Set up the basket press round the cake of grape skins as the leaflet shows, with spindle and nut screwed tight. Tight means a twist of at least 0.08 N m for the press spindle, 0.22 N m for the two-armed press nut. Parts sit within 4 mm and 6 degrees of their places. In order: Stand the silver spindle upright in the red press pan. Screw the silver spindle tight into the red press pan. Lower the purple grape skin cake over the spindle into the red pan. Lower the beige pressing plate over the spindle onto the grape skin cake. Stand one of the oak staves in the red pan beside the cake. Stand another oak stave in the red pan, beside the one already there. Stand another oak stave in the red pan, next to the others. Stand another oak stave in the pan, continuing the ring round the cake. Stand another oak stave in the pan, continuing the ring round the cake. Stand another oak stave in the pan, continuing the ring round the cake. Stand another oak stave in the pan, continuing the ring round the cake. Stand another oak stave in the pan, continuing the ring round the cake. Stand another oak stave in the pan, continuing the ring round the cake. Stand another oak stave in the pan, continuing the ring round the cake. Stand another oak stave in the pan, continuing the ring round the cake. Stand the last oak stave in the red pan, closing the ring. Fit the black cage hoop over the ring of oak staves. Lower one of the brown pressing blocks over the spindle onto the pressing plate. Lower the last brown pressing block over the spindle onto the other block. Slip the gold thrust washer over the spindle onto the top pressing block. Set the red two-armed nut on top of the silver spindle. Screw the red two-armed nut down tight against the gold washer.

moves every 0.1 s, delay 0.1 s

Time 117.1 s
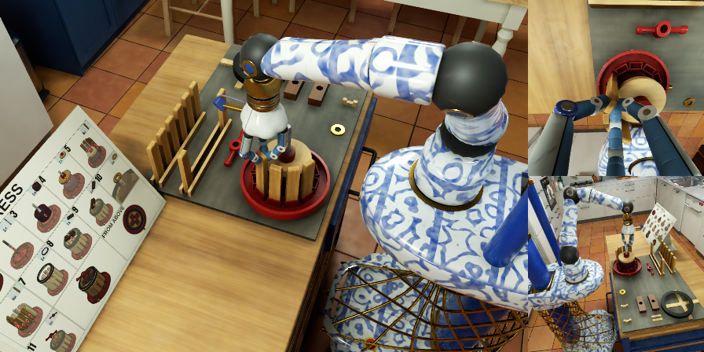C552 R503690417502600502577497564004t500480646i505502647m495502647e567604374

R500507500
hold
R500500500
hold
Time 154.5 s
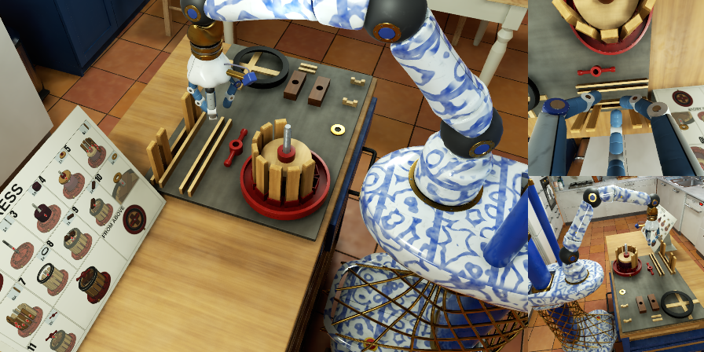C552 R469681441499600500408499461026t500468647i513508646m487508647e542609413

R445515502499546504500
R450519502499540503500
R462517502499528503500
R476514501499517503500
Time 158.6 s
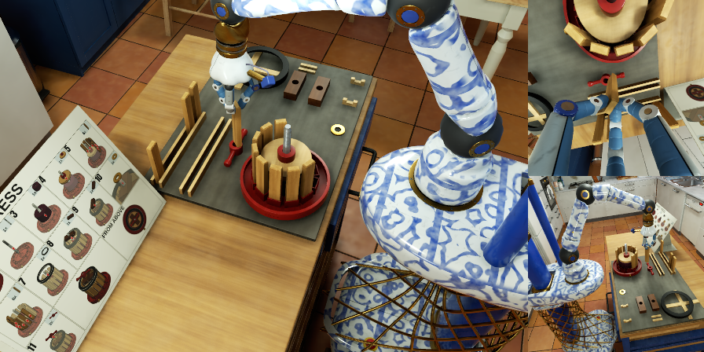C552 R491683448496600498416495446004t500480646i505502646m495502646e563594415

R557498510500464499500
R556498506500465499500
R548499496500469499500
R538501485500475499500
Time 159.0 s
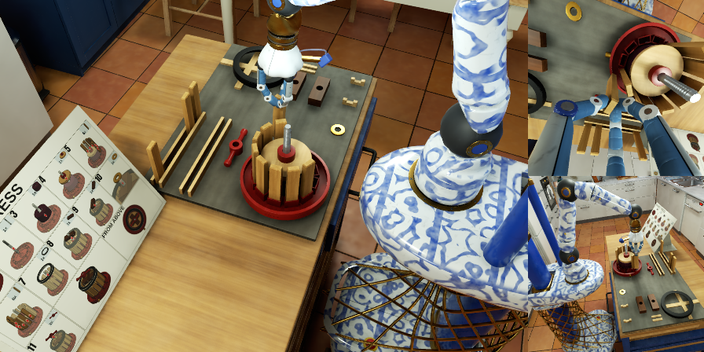C552 R515683449497600495453494412004t500480646i505502646m495502646e583586419

R521502480500485498500
R506502480
R499502487
R499501496500500500500
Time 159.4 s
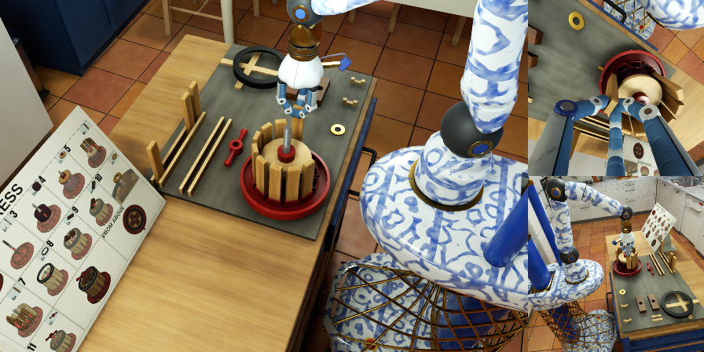C552 R520684441499600495465495406004t500480646i505502646m495502646e589585418

R500500500500500500500
hold
hold
R499502498501500500500
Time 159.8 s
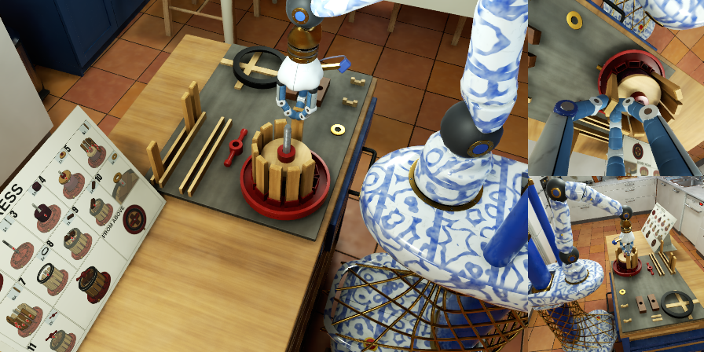C552 R520684441499600495465495406004t500480646i505502646m495502646e589585418

R499505497502499500500
R499507497
R500507499
R500509500
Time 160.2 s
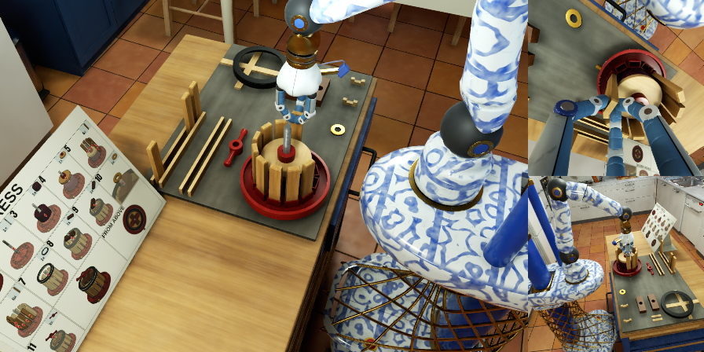C552 R520687440499600497466497406004t500480646i505502646m495502646e588585418

R500511501
R500512501
R500512500
R500508500
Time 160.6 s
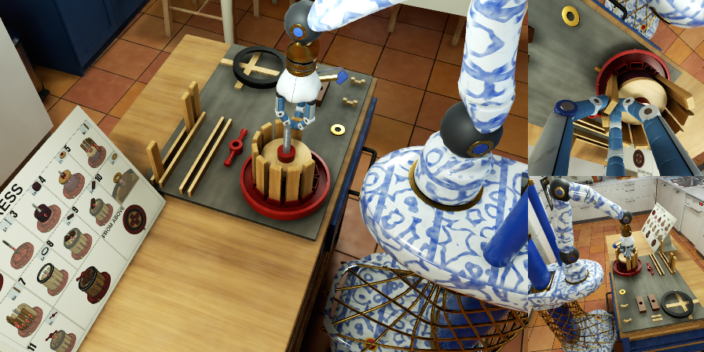C552 R520692441499600497466497406004t500480646i505502646m495502646e585586418

hold
hold
hold
Rt500491499i499501497m502500496
Rt500489499i506505500m494505500
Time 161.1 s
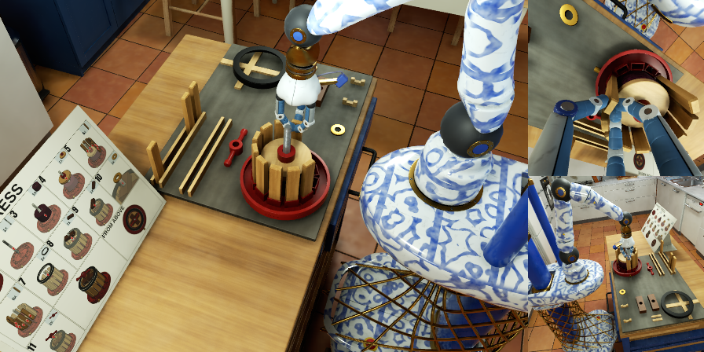C552 R520693441499600497466497406006t500479645i505502646m495502646e584586418

Rt500490498i507505500m494505500
Rt500489500i506505502m493505502
Rt500496501m495503501
Rt500500502
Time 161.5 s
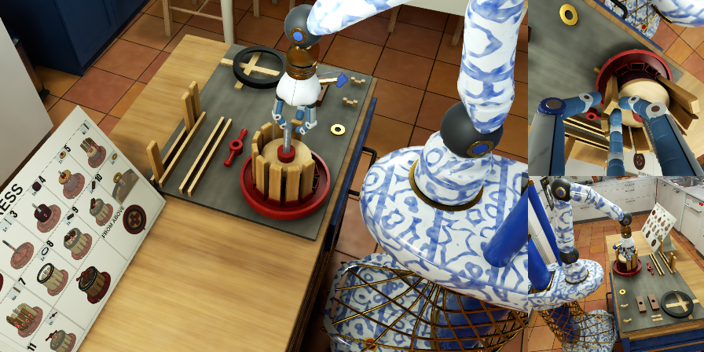C552 R520693441499600497466497406026t500465645i512507646m488507647e584586418

Ri501501500
Rt500502501
hold
hold
R500490500
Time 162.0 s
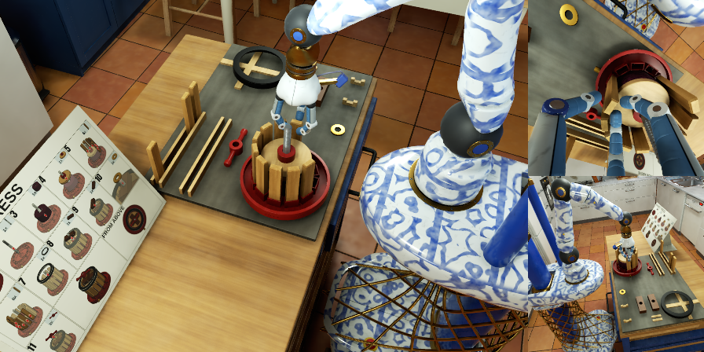C552 R520693441499600497466497406026t500468646i513508646m487508647e584586418

R499480500500501500500
R492470504500506500500
R480465509500513499500
R464477517500525499500
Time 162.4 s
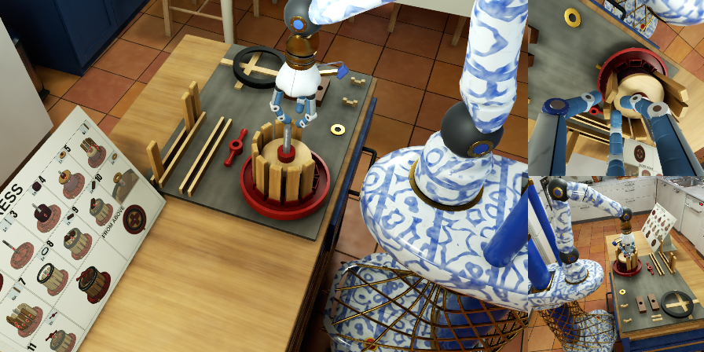C552 R517682442498600497460497409026t500468646i513508646m487508647e586586418

R451494523500535499500e448514496
R443503526500539499500
R442506526500540499500
R444506527500540500500
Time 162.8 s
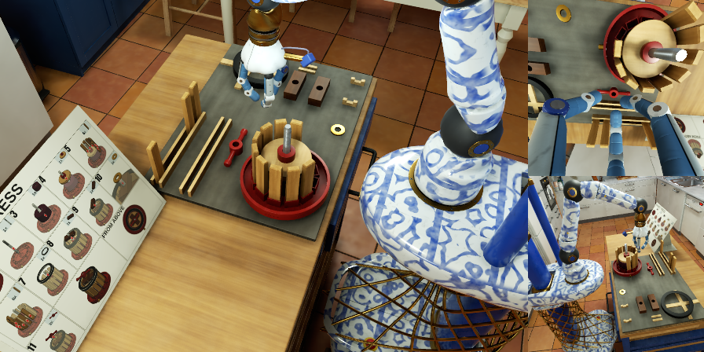C552 R495679451500600498420499440026t500468646i513508646m487508647e561594417

R443506527501540501500
R443508527501539501500
R445511526500537501500
R449515526500534501500
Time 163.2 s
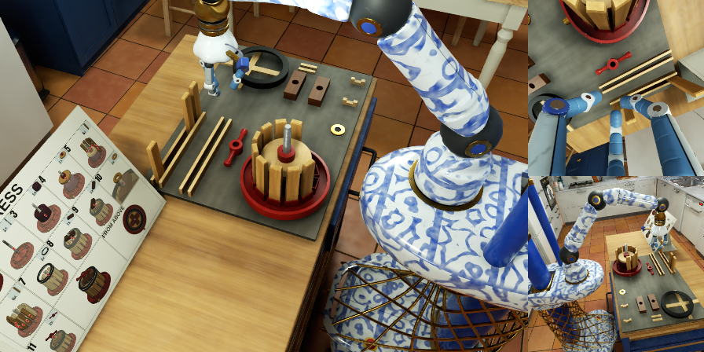C552 R471682463500600500400500495026t500468646i513508646m487508647e538614423

R455518523500529501500
R467517516500520502500
R479514510500512502500
R490508505500506502500
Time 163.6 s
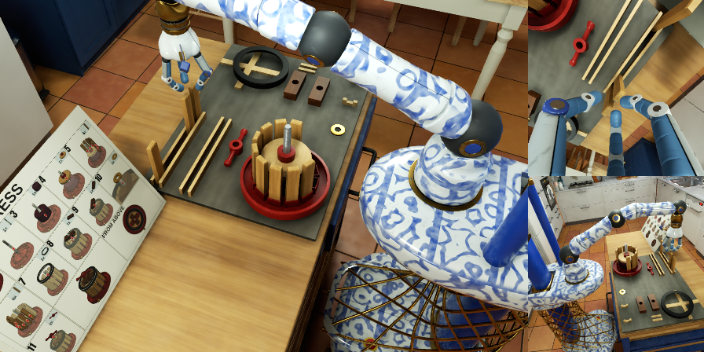C552 R454688470500600500405500531026t500468646i513508646m487508647e526636436

R496503502500502501500
hold
R500500501
hold
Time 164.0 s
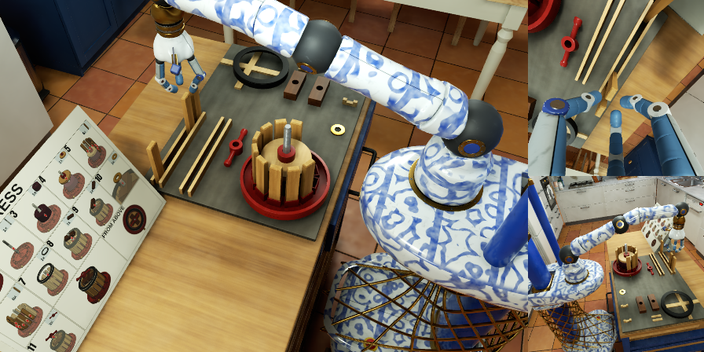C552 R452690471500600500406500534026t500468646i513508646m487508647e526638437

hold
R501507499
R501515499
R500517499
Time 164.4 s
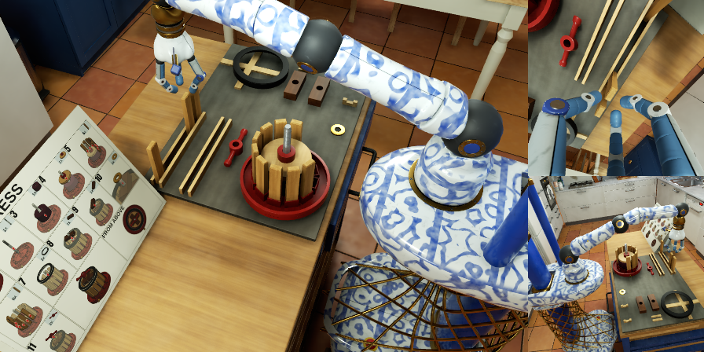C552 R453692471499600500406499534026t500468646i513508646m487508647e526637436

R500516499
R500509500
hold
R500500500
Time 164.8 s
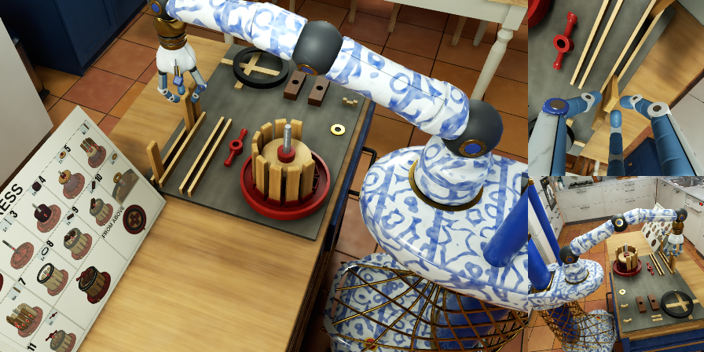C552 R453697471499600500406499534026t500468646i513508646m487508647e526637435

hold
Rt500502500i498499500m502499500
Rt500504500i496497500m504498500
Rt500504500
Rt500504500i496497500m505497500
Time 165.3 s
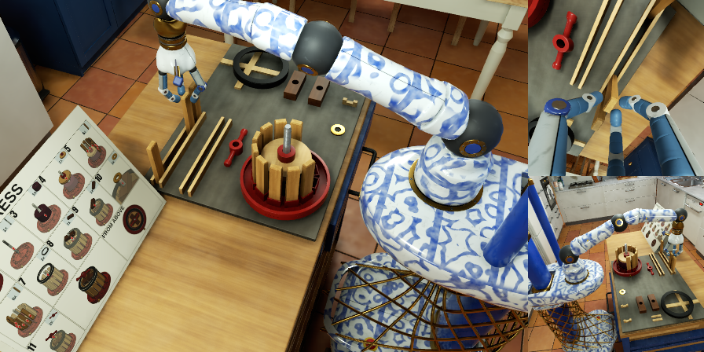C552 R453697471499600500406499534019t500471646i510506647m489506647e526636434

Rt500504500i496497500m505497500
Rt500504500i495498500m505497500
Rt500504501i495498500m505497500
Rt500504500
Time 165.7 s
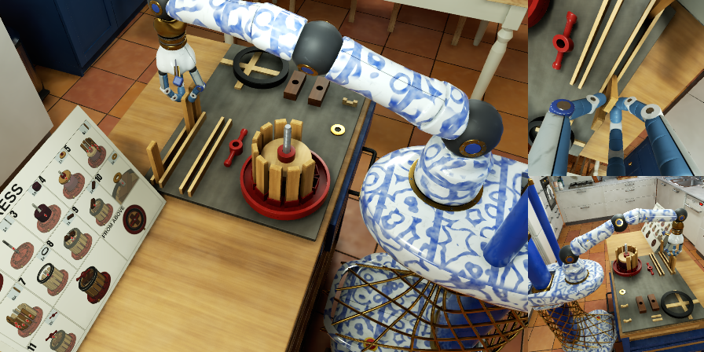C552 R453697471499600500406499534010t500476647i507504647m493503648e526636434

Rt500505500
Rt500505498i492496495m509496495
R501499500t500514493i480489485m520489485
R501494500t500522488i471483475m530483474
R500488500t500524487i469483472m532482471
